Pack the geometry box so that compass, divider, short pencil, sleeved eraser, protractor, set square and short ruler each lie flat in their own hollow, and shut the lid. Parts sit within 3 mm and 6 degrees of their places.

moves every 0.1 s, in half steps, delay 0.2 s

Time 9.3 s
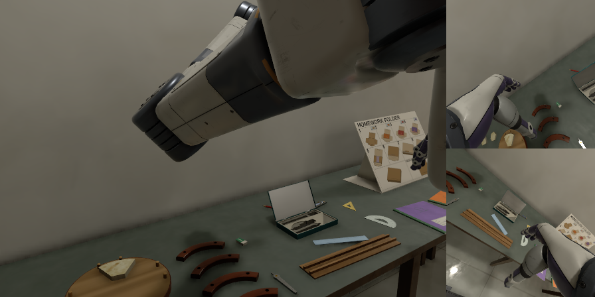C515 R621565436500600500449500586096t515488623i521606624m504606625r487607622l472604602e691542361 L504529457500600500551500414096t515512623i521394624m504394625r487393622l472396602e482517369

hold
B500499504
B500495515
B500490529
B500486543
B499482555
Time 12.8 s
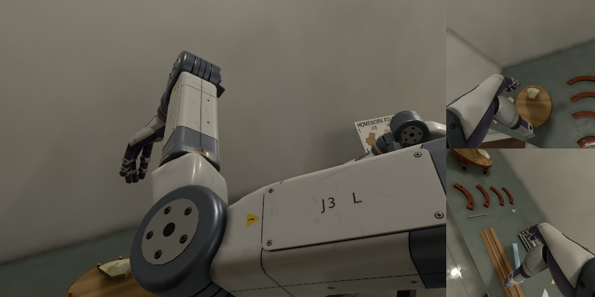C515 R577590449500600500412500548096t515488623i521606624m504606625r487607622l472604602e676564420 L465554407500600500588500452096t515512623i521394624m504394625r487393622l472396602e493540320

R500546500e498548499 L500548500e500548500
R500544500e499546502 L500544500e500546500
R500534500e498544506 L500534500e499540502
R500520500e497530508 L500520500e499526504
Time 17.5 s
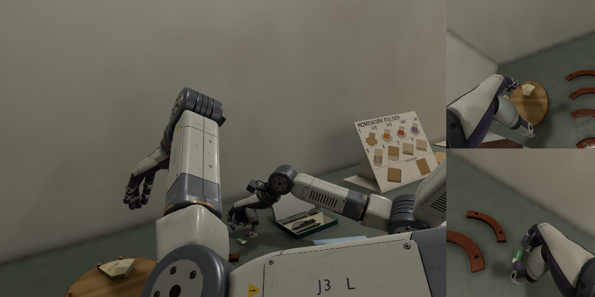C515 R504625476477595480432500574028t516517607i516577607m506544574r490540566l478539560e606595434 L465568407500600500588500452096t515512623i521394624m504394625r487393622l472396602e493555320

R503534497
R499522497
R498514499
R499506502
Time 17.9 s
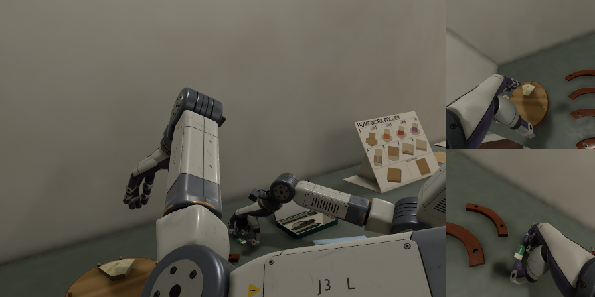C515 R506632475477595479432500573028t516517607i516577607m506544574r490540566l478539560e608596433 L465568407500600500588500452096t515512623i521394624m504394625r487393622l472396602e493555320

hold
hold
Rt500505500i500495500
hold
hold
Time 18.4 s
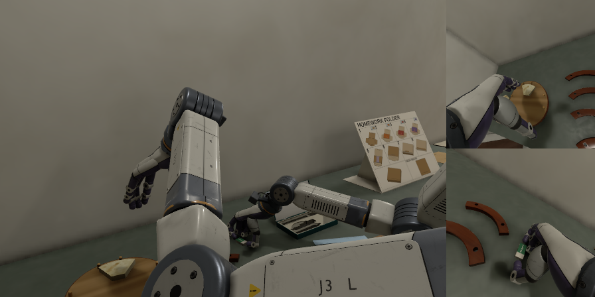C515 R505633475477595479432500573028t516517607i516577607m506544574r490540566l478539560e608596432 L465568407500600500588500452096t515512623i521394624m504394625r487393622l472396602e493555320

Rt500503500i500495500
hold
Rt500502500i500495500
Rt499497500i500495500
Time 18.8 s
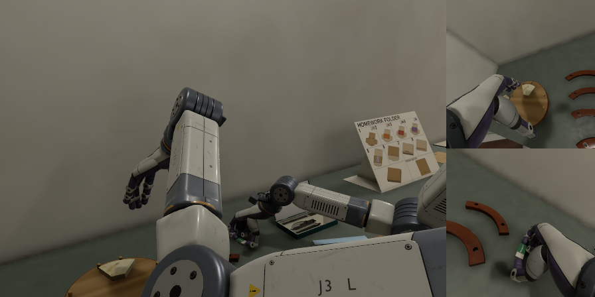C515 R505633475477595479432500573022t517521606i517571607m506544574r490540566l478539560e607596432 L465568407500600500588500452096t515512623i521394624m504394625r487393622l472396602e493555320

Rt499500500i500499500m500500499r500500499l501500499
Ri500500499m500500497r500500497l501500498
Rt500502500i500499499l501500497
Rt500503500m500500497r500500497
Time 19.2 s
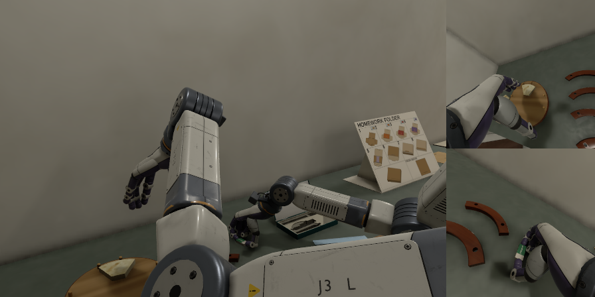C515 R505633475477595479432500573020t517520606i517567608m506544574r490540566l478539560e607596432 L465568407500600500588500452096t515512623i521394624m504394625r487393622l472396602e493555320

Rm500500497r500500497l500500498
Rr500501498l500501498
Ri500497500r500501498
R500498500
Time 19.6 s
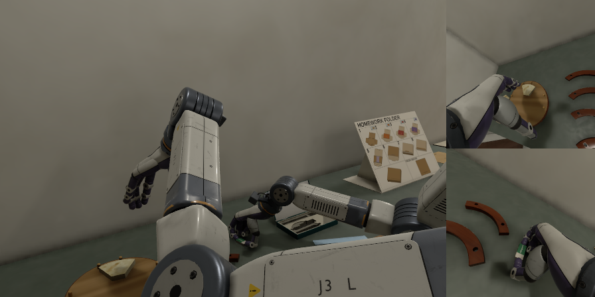C515 R505633475477595479432500573019t517522606i517568607m506544570r490540563l479539557e607597432 L465568407500600500588500452096t515512623i521394624m504394625r487393622l472396602e493555320

R500492500
R505470504500502500500
R514440509500508500500
R524422517500516500500
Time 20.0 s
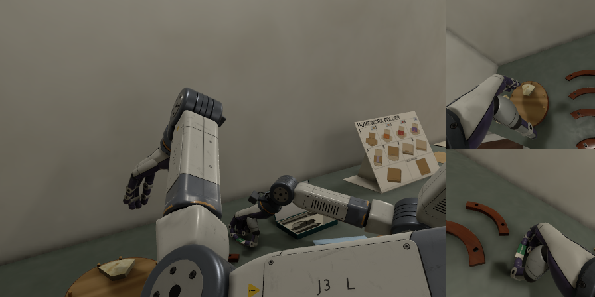C515 R505632475477595479432500573018t517523606i517568608m506544569r490541561l479540555e608597432 L465568407500600500588500452096t515512623i521394624m504394625r487393622l472396602e493555320

R534424523500526500500
R542438525500534500500
R546452525500538500500
R546462525500538500500
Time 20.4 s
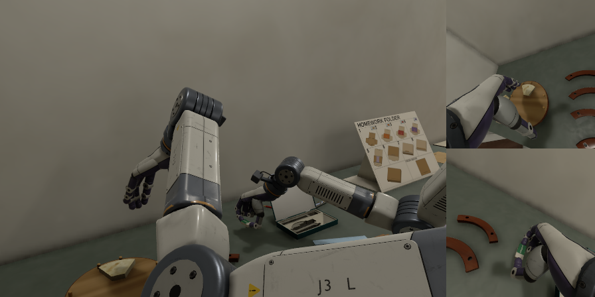C515 R511617479474595483442499582018t517523606i517568608m506544569r490541561l479540555e609596434 L465568407500600500588500452096t515512623i521394624m504394625r487393622l472396602e493555320

R546470525500538500500
R544476526500538500500
R544482526500538500500
R544486526500538500500
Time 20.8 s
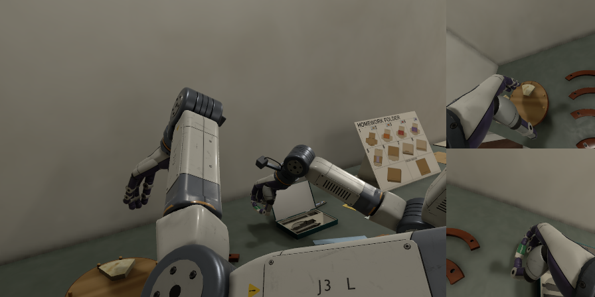C515 R520610484470595490467499594018t517523606i517568608m506544569r490541561l479540555e612597433 L465568407500600500588500452096t515512623i521394624m504394625r487393622l472396602e493555320

R547488529498538499500
R547490529499538497500
R546492531501538498500
R545494528501538498500
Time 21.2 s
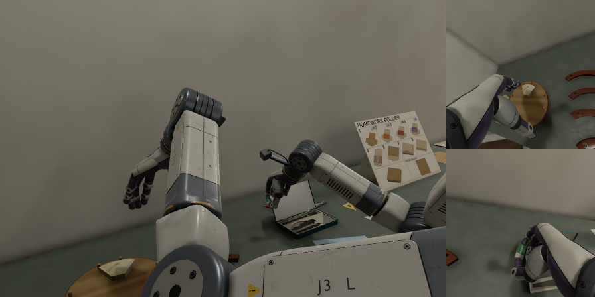C515 R529607490468595498493500600018t517523606i517568608m506544569r490541561l479540555e612598430 L465568407500600500588500452096t515512623i521394624m504394625r487393622l472396602e493555320

R545496528500538500500
R544500526500538500500
R545504524500538500500e498500499
R546506527501538498500
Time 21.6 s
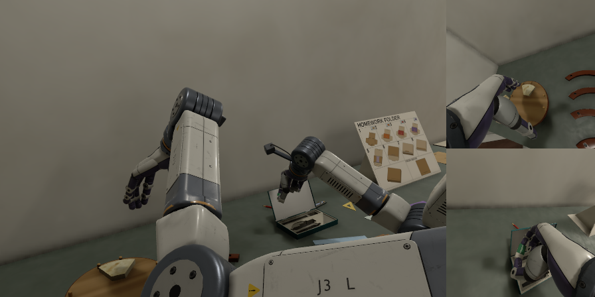C515 R539606496469595506519500598018t517523606i517568608m506544569r490541561l479540555e612599429 L465568407500600500588500452096t515512623i521394624m504394625r487393622l472396602e493555320

R545506528501538498500
R545508528500540500500
R547512529500540500500
R548516527500538500500
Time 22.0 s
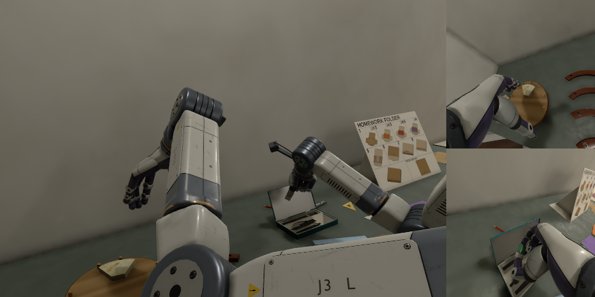C515 R548607502472595514544500590018t517523606i517568608m506544569r490541561l479540555e611599429 L465568407500600500588500452096t515512623i521394624m504394625r487393622l472396602e493555320

R548520527500538500500
R546524525499538497500
R546528527499538497500
R542536525500536500500
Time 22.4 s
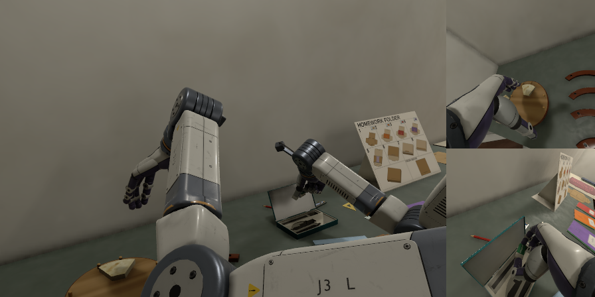C515 R558610508476595521567500574018t517523606i517568608m506544569r490541561l479540555e609599428 L465568407500600500588500452096t515512623i521394624m504394625r487393622l472396602e493555320

R541550523500534500500
R535556516500526500500e503502497
R523556512501518498500
R514544507501510498500
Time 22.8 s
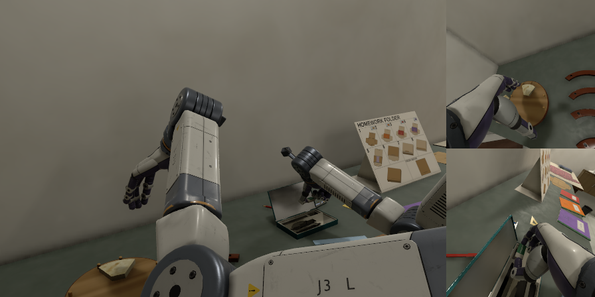C515 R567619513482595525583500556018t517523606i517568608m506544569r490541561l479540555e607599428 L465568407500600500588500452096t515512623i521394624m504394625r487393622l472396602e493555320

hold
R502506501
R500500500
hold
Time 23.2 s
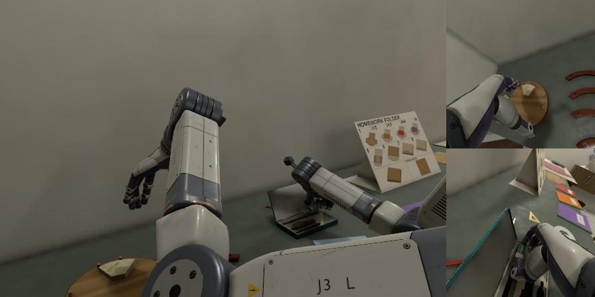C515 R569626514485595527586500551018t517523606i517568608m506544569r490541561l479540555e608600427 L465568407500600500588500452096t515512623i521394624m504394625r487393622l472396602e493555320

hold
R496504499
R496508499
R496512499
R500512500
R499510502
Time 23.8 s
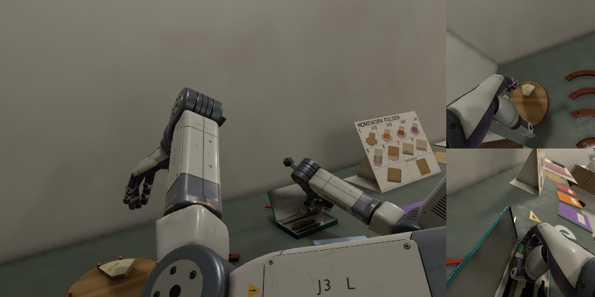C515 R569627514485595527586500551018t517523606i517568608m506544569r490541561l479540555e608600427 L465568407500600500588500452096t515512623i521394624m504394625r487393622l472396602e493555320

R499506502
hold
hold
hold
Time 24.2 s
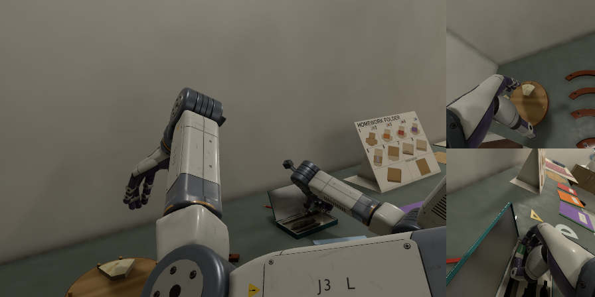C515 R569629514485595527586500551018t517523606i517568608m506544569r490541561l479540555e608600426 L465568407500600500588500452096t515512623i521394624m504394625r487393622l472396602e493555320

R501502496
R504502495500502500500
R504502495
hold
hold
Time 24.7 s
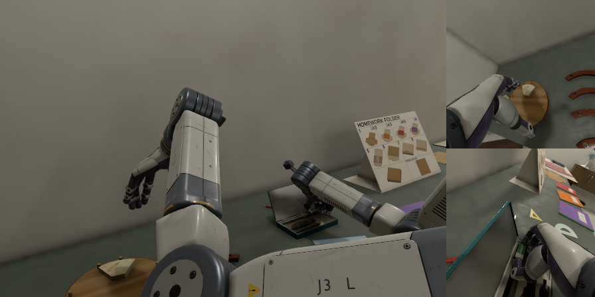C515 R569629513485595527586500550018t517523606i517568608m506544569r490541561l479540555e608600426 L465568407500600500588500452096t515512623i521394624m504394625r487393622l472396602e493555320

hold
Rt499500500i501498499
Rt499500500i500499500
Rt500498500i500502500
Rt499496500i499505500
Rt499495500
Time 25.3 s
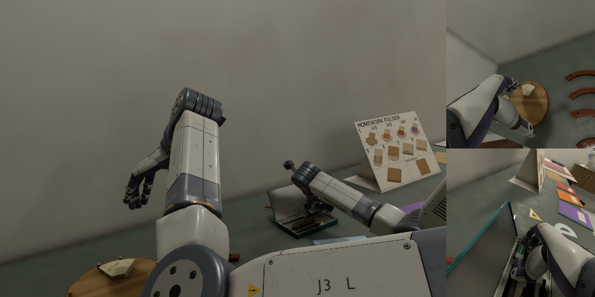C515 R569629513485595527587500550019t516522607i517568608m506544569r490541561l479540555e608600426 L465568407500600500588500452096t515512623i521394624m504394625r487393622l472396602e493555320

Rt500498500
Ri500502500
Rt501501500i500502500
R500498500
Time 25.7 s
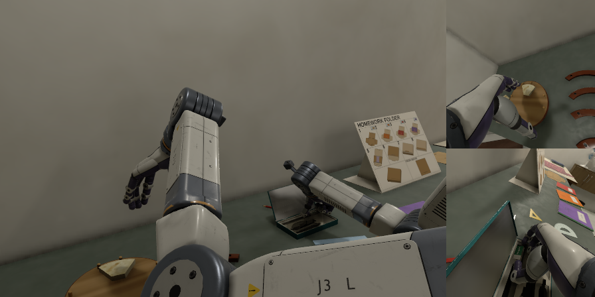C515 R569629513485595527587499550025t516518607i517572608m506544569r490541561l479540555e608600426 L465568407500600500588500452096t515512623i521394624m504394625r487393622l472396602e493555320

R500492500
R500482500
R501476498i500501500m500500502r500500502l500500501
R501478498m500500504l500500502
Rm500500504
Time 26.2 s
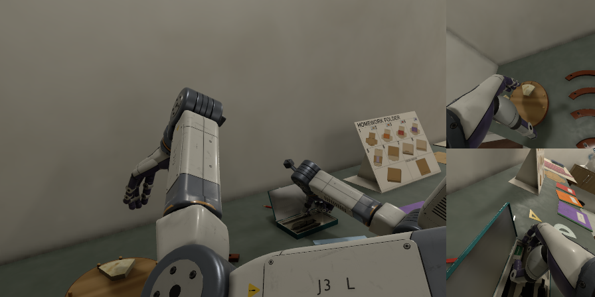C515 R569627513485595527586499550025t517519607i517574608m506544569r490541561l479540555e608600426 L465568407500600500588500452096t515512623i521394624m504394625r487393622l472396602e493555320

Rt500501500m500500503r500500502l500500502
Rm500500502r500500502
Rr500500502
Rr500500502l500499501
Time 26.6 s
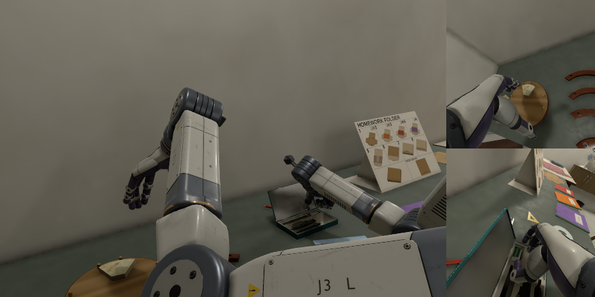C515 R569624513485595527587500550025t517519607i517575608m506544573r490541564l478540558e608600426 L465568407500600500588500452096t515512623i521394624m504394625r487393622l472396602e493555320

R497508501492498497500
R495516502487498493500r500499501
R495518502486498493500l501499501
R496514501489500494500
R498510499495500496500
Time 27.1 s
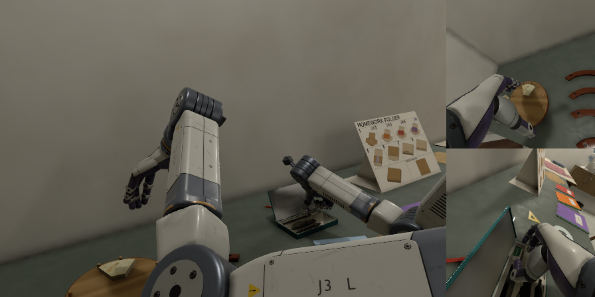C515 R569626513487596523586500551025t517520607i517575608m506544574r490541566l478540559e606599428 L465568407500600500588500452096t515512623i521394624m504394625r487393622l472396602e493555320

R500510500
hold
hold
hold
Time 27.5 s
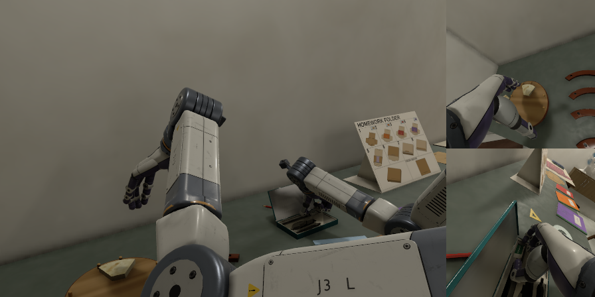C515 R568628513490598518586500551025t517520607i517575608m506544574r490540566l479539560e605598429 L465568407500600500588500452096t515512623i521394624m504394625r487393622l472396602e493555320

Rt500504500i500495500
hold
Ri500495500
Ri501495500
Rt501502500i501495500
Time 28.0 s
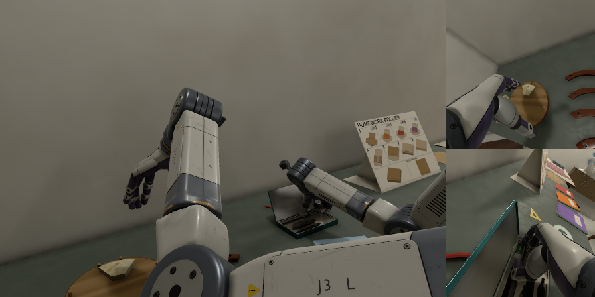C515 R568629513489598518586500551020t517522607i517571608m506544574r490540566l479539560e605598429 L465568407500600500588500452096t515512623i521394624m504394625r487393622l472396602e493555320

Rt501503500i500500499
Rt500500499i500498499
Rt499501499i500497499m500500498r500501498l500501498
Ri501496499m500500497r500500497l500500497
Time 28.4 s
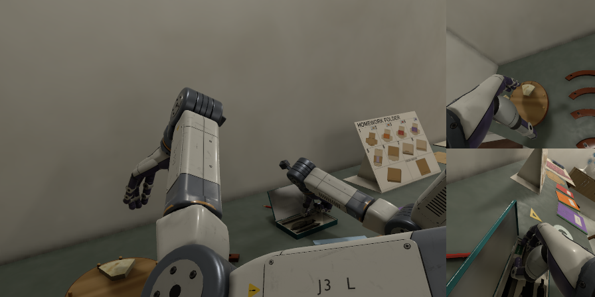C515 R568629513489598518586500551017t517524607i517568608m506544574r490540566l479539560e605598429 L465568407500600500588500452096t515512623i521394624m504394625r487393622l472396602e493555320

Rt500502499m500500497
Rm500500497r500500497l500500498
Rm500500497l500501498
hold
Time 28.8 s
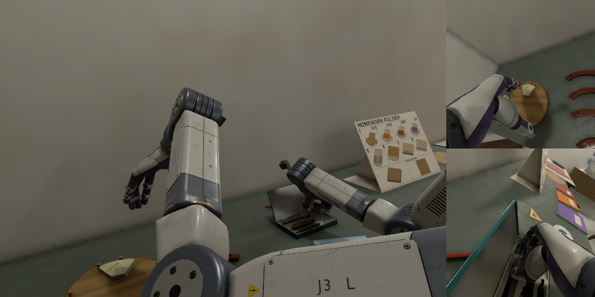C515 R568629513489598518586500551017t517524607i517568608m506544571r490540564l479539557e605598429 L465568407500600500588500452096t515512623i521394624m504394625r487393622l472396602e493555320

Rr499501499
R500498500
R501494498
R501490498505500504500
R503490497516500510500
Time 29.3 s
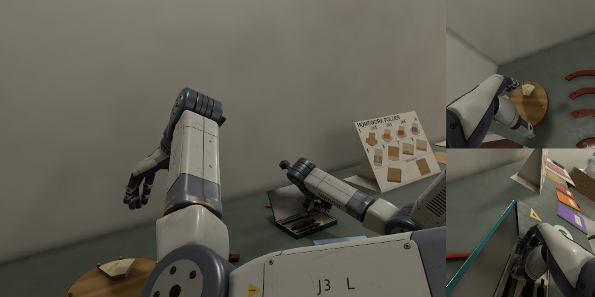C515 R568629513489598518586500551017t517524607i518568608m506544568r490541561l478540555e605598429 L465568407500600500588500452096t515512623i521394624m504394625r487393622l472396602e493555320

R504492495523500514500
R505494493526500516500
R504496495530500517500e542520466
R503500497530500517500
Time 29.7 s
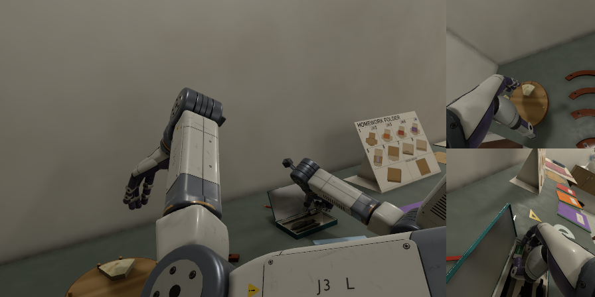C515 R569627513484595526586500551017t517524607i518568608m506544568r490541561l478540555e608600425 L465568407500600500588500452096t515512623i521394624m504394625r487393622l472396602e493555320

R501500496528500516500
R501500496524500515500
R501500498518500510500
R501502498509500505500
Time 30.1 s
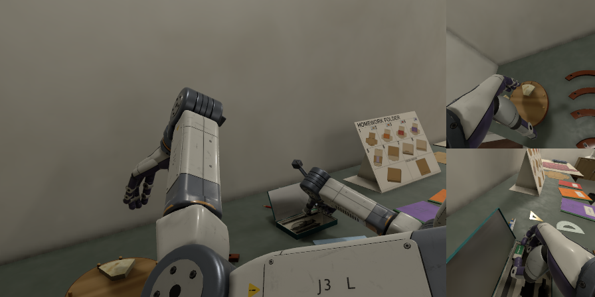C515 R569626513474585545586500551017t517524607i518568608m506544568r490541561l478540555e615604418 L465568407500600500588500452096t515512623i521394624m504394625r487393622l472396602e493555320

R500500500
hold
hold
R500504500
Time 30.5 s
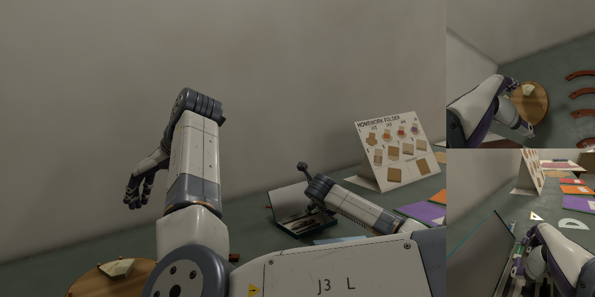C515 R569626512470580552586500551017t517524607i518568608m506544568r490541561l478540555e618605415 L465568407500600500588500452096t515512623i521394624m504394625r487393622l472396602e493555320

R502508501
R502510501
R500508500
R500506500
hold
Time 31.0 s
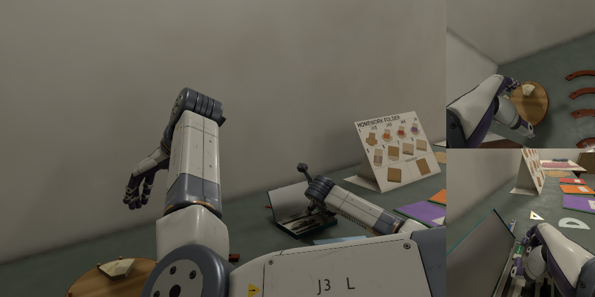C515 R569627513470580552586500551017t517524607i518568608m506544568r490541561l478540555e618605415 L465568407500600500588500452096t515512623i521394624m504394625r487393622l472396602e493555320

R500500500
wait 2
R497500501
R495502502502502501500
R497504501
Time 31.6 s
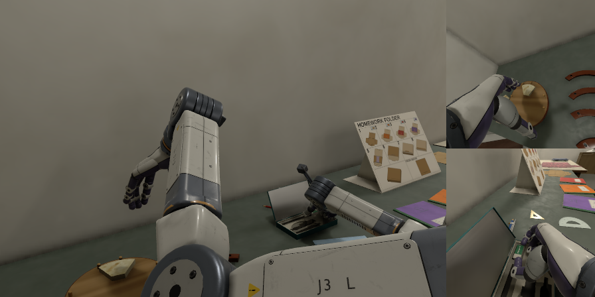C515 R569628513470580552586500551017t517524607i518568608m506544568r490541561l478540555e618605415 L465568407500600500588500452096t515512623i521394624m504394625r487393622l472396602e493555320

R498506499
R500504500
hold
hold
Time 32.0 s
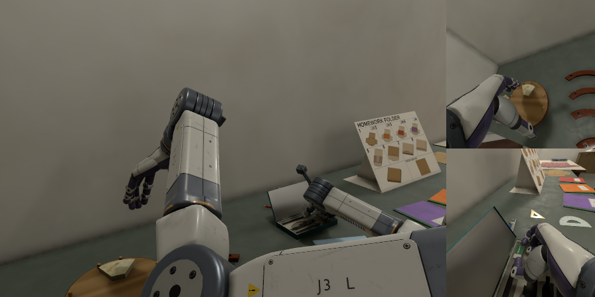C515 R568628513470580553586499550017t517524607i518568608m506544568r490541561l478540555e617605415 L465568407500600500588500452096t515512623i521394624m504394625r487393622l472396602e493555320

Ri500497499
Rt500501500i500499500
Rt500499500i500501500
Rt500496500i500503500
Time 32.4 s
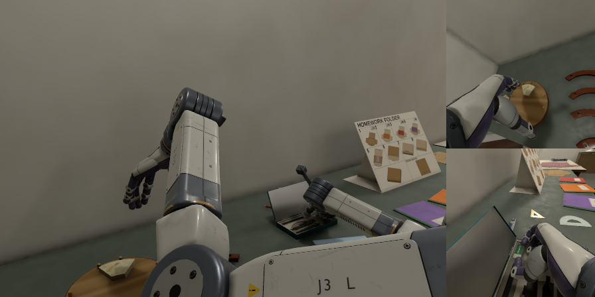C515 R568629513470580552586499550017t517524607i517568608m506544568r490541561l478540555e617605415 L465568407500600500588500452096t515512623i521394624m504394625r487393622l472396602e493555320

Rt500495501i500505500
Rt499497500m500500501r500500501l500500501
Rm500500503r500500502l500500502
Ri499501499
